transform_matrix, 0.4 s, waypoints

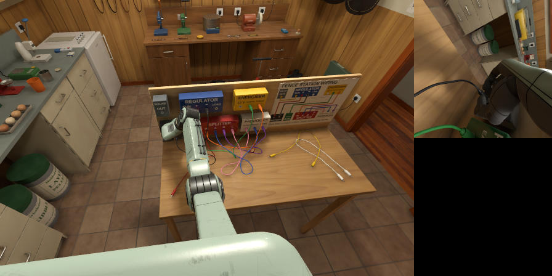R -46 758 106, 16 48 -86, -98 1 -18, 9, tips 23 36 129, 24 75 131, 8 53 79, -14 50 69. Base. Head 83 48. Camera 39 78 847, 8 66 -74, 99 -12 0
matrix: 0.077 -0.984 0.159 -0.046 -0.877 0.009 0.480 0.758 -0.473 -0.177 -0.863 0.106; gripper: 0.009; thumb: 0.023 0.036 0.129; index: 0.024 0.075 0.131; middle: 0.008 0.053 0.079; ring: -0.014 0.050 0.069
base: 0.000 0.000 0.000
head: 1.452 0.839

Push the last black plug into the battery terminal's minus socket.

matrix: 0.074 -0.985 0.159 -0.046 -0.879 0.010 0.477 0.759 -0.471 -0.175 -0.865 0.106; gripper: 0.010; thumb: 0.023 0.035 0.129; index: 0.023 0.077 0.131; middle: 0.008 0.053 0.088; ring: -0.014 0.049 0.084
